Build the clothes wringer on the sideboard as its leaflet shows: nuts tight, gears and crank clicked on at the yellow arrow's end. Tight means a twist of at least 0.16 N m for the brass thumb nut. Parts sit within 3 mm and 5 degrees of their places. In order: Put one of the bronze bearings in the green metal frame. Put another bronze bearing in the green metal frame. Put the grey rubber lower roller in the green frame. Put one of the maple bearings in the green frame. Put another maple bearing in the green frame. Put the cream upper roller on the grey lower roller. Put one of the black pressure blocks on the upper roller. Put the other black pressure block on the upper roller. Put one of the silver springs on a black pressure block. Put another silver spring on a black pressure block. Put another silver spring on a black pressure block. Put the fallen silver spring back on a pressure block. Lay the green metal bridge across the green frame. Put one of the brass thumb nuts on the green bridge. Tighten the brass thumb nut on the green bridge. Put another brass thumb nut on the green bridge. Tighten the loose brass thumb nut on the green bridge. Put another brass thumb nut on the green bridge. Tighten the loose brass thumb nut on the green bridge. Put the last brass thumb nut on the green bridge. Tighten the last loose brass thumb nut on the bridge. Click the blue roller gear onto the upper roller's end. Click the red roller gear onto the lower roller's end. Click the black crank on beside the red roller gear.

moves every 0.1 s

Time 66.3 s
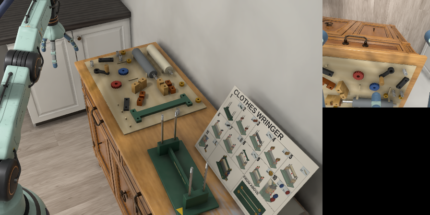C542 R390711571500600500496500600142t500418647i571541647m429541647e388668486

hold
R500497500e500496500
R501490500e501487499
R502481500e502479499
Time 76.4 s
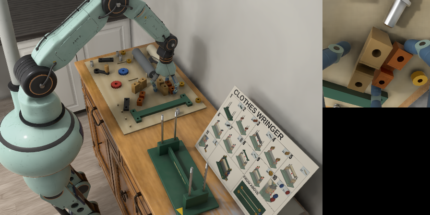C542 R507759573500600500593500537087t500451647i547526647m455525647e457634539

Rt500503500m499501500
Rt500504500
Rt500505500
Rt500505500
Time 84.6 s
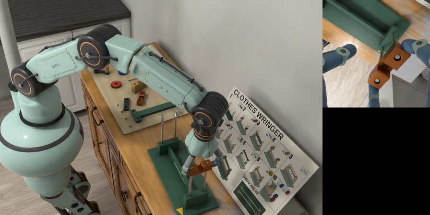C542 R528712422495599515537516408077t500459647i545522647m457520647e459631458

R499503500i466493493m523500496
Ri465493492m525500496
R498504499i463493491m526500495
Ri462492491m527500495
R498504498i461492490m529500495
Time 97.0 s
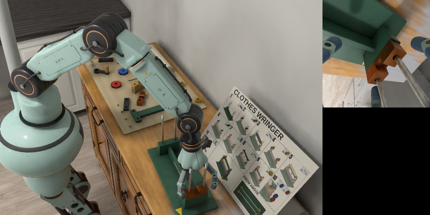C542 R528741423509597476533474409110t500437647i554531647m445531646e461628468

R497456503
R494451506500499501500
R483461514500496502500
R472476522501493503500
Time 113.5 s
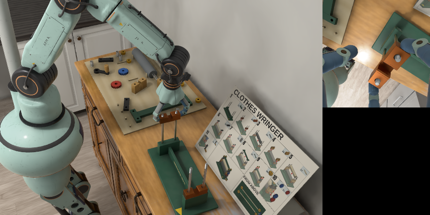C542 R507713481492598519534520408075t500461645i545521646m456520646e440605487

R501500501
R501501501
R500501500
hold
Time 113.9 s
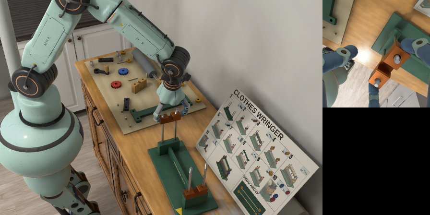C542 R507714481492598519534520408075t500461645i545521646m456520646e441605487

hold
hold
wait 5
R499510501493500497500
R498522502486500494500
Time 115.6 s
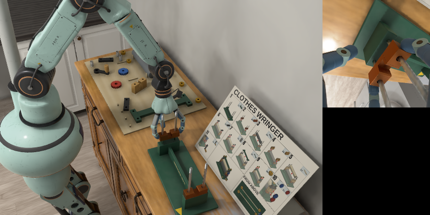C542 R506739482509597476533475409075t500461645i545521646m456520646e447609498

R500520501
R499514500
R499507500
hold
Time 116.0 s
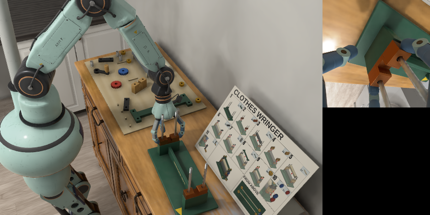C542 R506745482509597476533475409075t500461645i545521646m456520646e451612498

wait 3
Rt500499500i487496499m513496499
Rt500493501i493500500m506500500
R500501500t500483502i503506501m496506501
Rt500478501i509509500m489510500
Rt500483500i510510500m488511500
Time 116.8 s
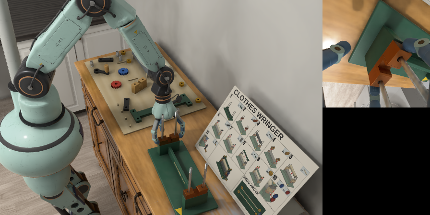C542 R506745482509597476533475409092t500446647i548525647m453525647e452613498

Ri507508499m491508499
Ri503504500m497503500
Ri500501500
hold
hold
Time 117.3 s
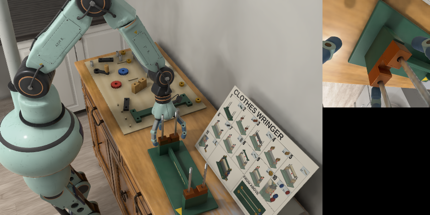C542 R506745482509597476533475409110t500437647i555532647m445531647e452613498

hold
R500499500
R500498500
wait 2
R500499501
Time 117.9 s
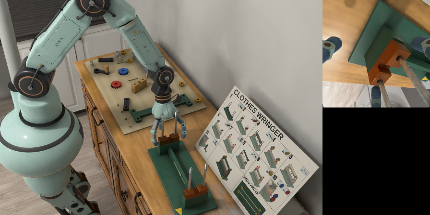C542 R506744482509597476533475409110t500437647i555532647m445531647e451612498

R500490503500499500500
R499482509500497501500t500501500i499499500
R495484524500492503500t500505500i494496500m506497500
R492492541500487504500t500502500i498499500m503499500
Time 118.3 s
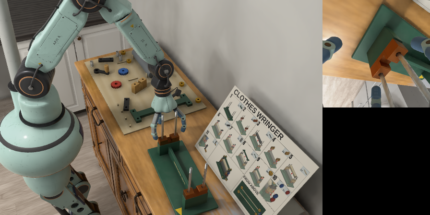C542 R506739487508597477538475411108t500439647i553531647m446531647e447609500

R490498554501483505500t500503500i496498500m504498500
R489500560502481505500t500501500i499500500m501500500
R491502562502480505500i495497500m504497500
R492504563502480506500t500501500i499499500m501499500
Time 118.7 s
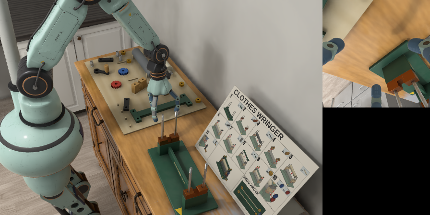C542 R501738512508598480563480425101t500441647i550529647m450529647e444609511

R491505563502479506500t500502500i496497500m504497500
R490504561503479505500i501500500m501500500
R490504561503479505500t500503500i496498500m505497500
R491503561503480505500i500501500m501500500
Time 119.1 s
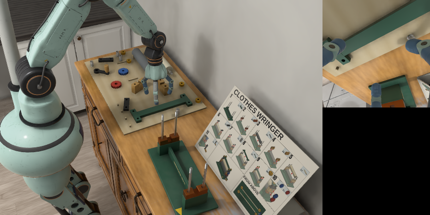C542 R497740539506599484584487448095t500443647i548527647m452527647e444612523

R490503562503479504500t500503500i495497500m505497500
R490502560503479504500t500499500i499500500m500500499
R490501560503479504500t500503500i495497500m505497500
R490501562503479504500i501500500m499500500
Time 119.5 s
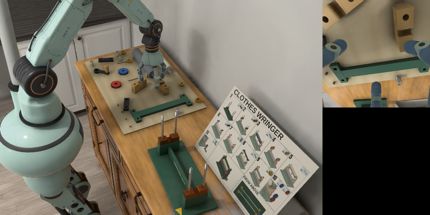C542 R493741566504599489597494477090t500445647i545526647m456526646e443617535

R489502562503479503500i496498500m503498500
R489502563504479503500t500499500i500499500m499500500
R490503562504479503500t500501500i501500500
R491504560503479502500t500501500i499500500m501500500
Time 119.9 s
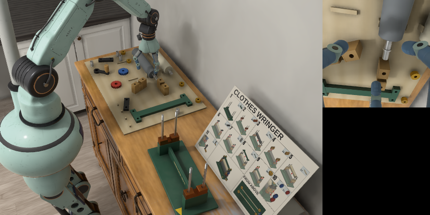C542 R488742594502600494600499508086t500447647i543525647m457525647e442625547

R491503560503479502500t500505500i495497500m506497500
R490503559504480502500t500503500i499500500m501500500
R492508549504484501500t500504500i495497500m505497500
R494513536503488501500t500501500i502501500m498501500
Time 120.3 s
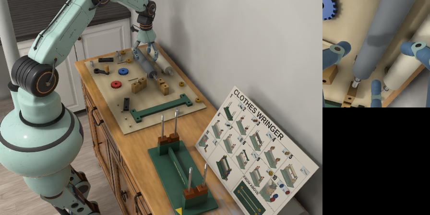C542 R484744618501600498593500537080t500451647i541524647m459523647e441636559

R497515520
R499514507501498500500t500499500
R500508501
R500503500
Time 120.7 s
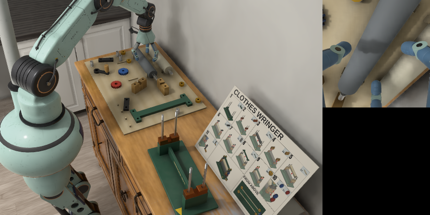C542 R483749624500600499591500542082t500451647i542524647m458524647e441642563

hold
hold
R501511500
R502521500501499500500
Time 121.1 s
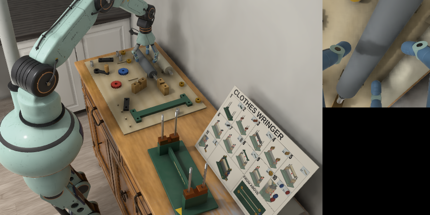C542 R483752624500600499591500542082t500451647i542524647m458524647e441643563

R501521501
R500515501500500500500t500506500i495497500m505497500
Rt500512500i490494500m510494500
R500502500t500512500i490494500m510494500
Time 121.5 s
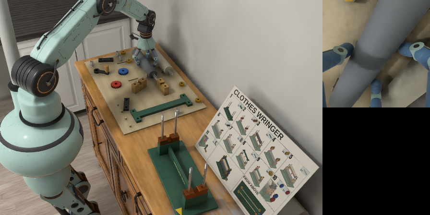C542 R483758624500600500591500543069t500457647i537521647m464521647e443647564

Rt500499500i489494500m510494500
Ri489494500m510494500
Rt500508498i494496498m506497498
Rt500519496i486492494m514492494
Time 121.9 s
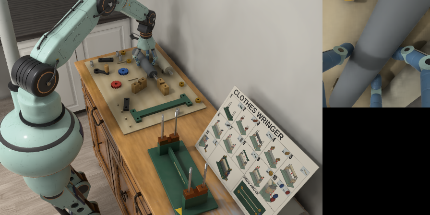C542 R484758624500600500591500543055t500457647i527516646m473516646e443647564

Rt500527493i479488489m521488489
Rt500526492i479487489m521487489
R501499500t500527492i481485490m520486490
Rt500527492m516486492
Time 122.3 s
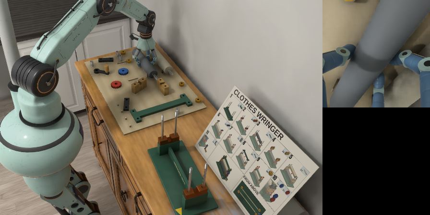C542 R483758624500600500591500543044t500459647i519516643m482516643e443647564

Ri485486492
hold
hold
R501491501
R501481500
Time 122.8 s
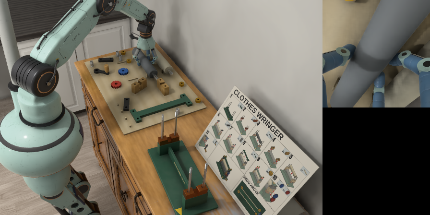C542 R484756624500600500591500542044t500460647i518517643m482517643e442646564

R501470495
R501464487
R501465470
R502469454500501500500
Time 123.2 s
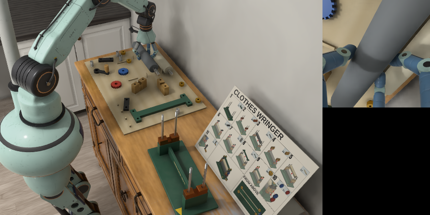C542 R484743615500600500591499542044t500460647i517517643m483517643e441635558

R503473444
R502474440499501501500
R502474441499501501500
R502473442
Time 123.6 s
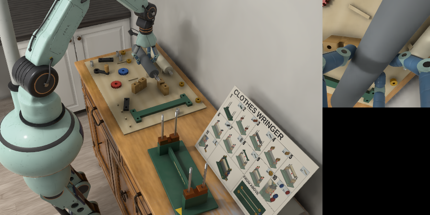C542 R485732590501600501591499541043t500460647i517517643m483517643e438618542

R502472442499501501500
R502472441
R503472440499501500500
R503473441499501500500
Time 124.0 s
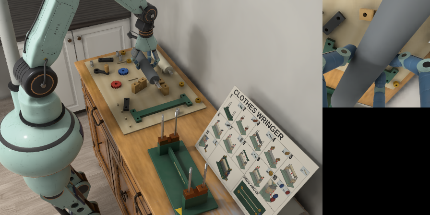C542 R486721564501600501592499540043t500460647i517517643m483517643e432605525

R503473441
R503473440499501501500
R505474440499502501500
R509475440
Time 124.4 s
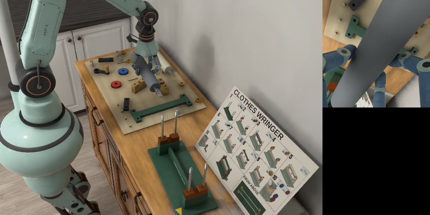C542 R488710538500600501592499538043t500460647i516517643m484517643e424598511

R513478439
R516480439498501500500
R519483440
R521486441499501500500
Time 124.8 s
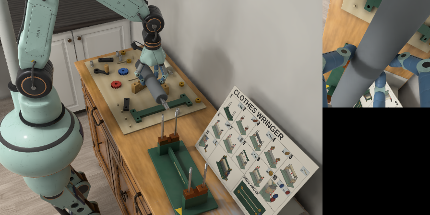C542 R495703512500600501593499538042t500460647i516517643m484517643e420596502

R523488442499501501500
R524488441
R525488442499501500500
R526488442499502500500
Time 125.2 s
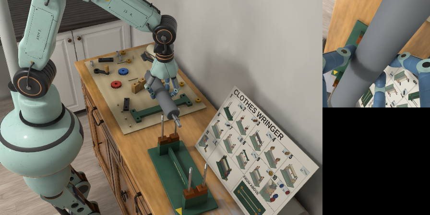C542 R505699487500600501593500536042t500460647i516517643m484517643e426597496

R526488442
R526489442499501500500
R526491441
R524496444499501500500
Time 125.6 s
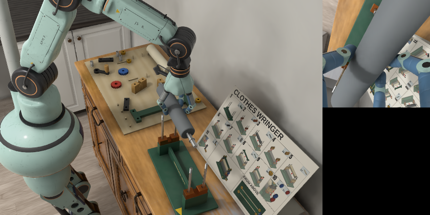C542 R516695462499600501594500535042t500460647i516517643m484517643e436603487

R521509452
R517524464499501499500
R511536480
R506543493
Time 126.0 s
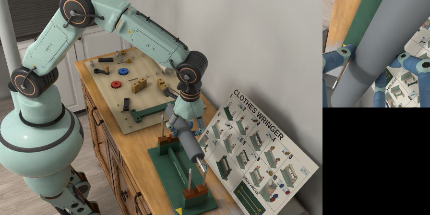C542 R522707448500600501594500534042t500460647i515517643m484517643e446610478

R502546499
R500546500
R500544500
R501539501
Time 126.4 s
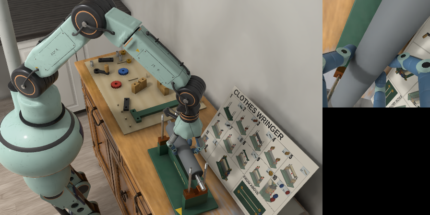C542 R522728448500600501594500534041t500460647i515517643m485517643e454617475

R501528501
R499517501
R499506500
hold
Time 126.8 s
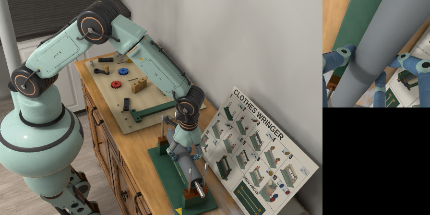C542 R523735448500600501594500534041t500460647i515517643m485517643e457621474

hold
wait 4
R499497501
hold
R500498500499500501500
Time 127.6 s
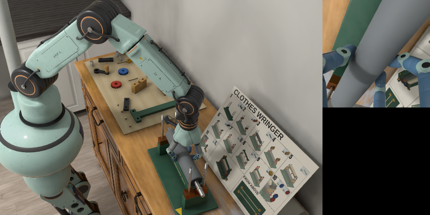C542 R522735448500600500594500534041t500460647i515517643m485517643e457621474

R500498500
R500499501
R497502502497500499500
R495506503495500499500
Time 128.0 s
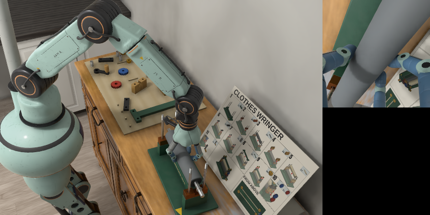C542 R522736448501600497594500534041t500460647i515517643m485517643e457621475

R497507503
R499506502
R499503500
hold
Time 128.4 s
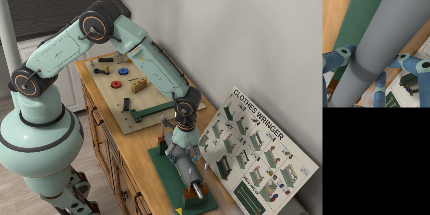C542 R521739449501600496594501534041t500460647i515517642m485517643e458621476

hold
hold
R500503500499500499500
R500509500
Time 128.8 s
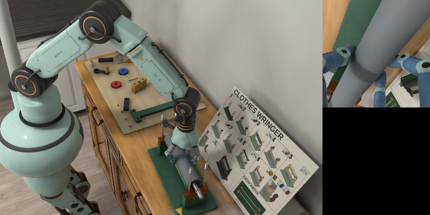C542 R521741449501600495594500534041t500460647i514517642m485517643e458622476

R500509501
R500505502
R499503502
R499503502
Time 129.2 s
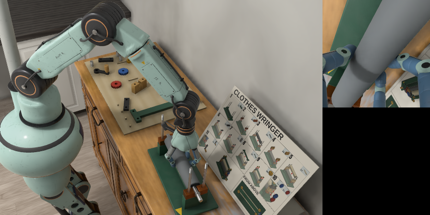C542 R521744449502600495594500534041t500460647i514517642m485517643e460623476

R499502502
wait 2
R500499501
R500496500
R500496500
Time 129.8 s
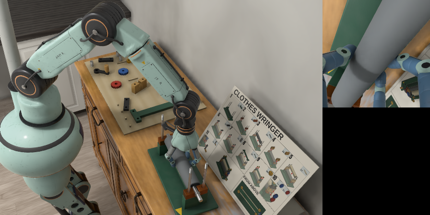C542 R521743449501600495594500534041t500460647i514517642m485517643e460623476

hold
R500500500
R500503499
hold
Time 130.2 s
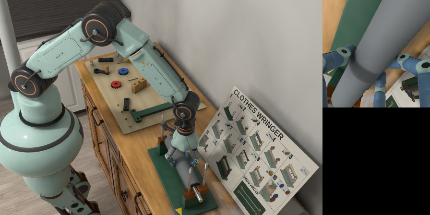C542 R521744449502600495594500534040t500460647i514517642m485517643e460623475

R500502500
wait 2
R500501500t500523493i492491495m509491494
Rt500511497i505499501m496498500
R500501500t500496500i520508505m480508504
Rt500491500i526511504m475510504
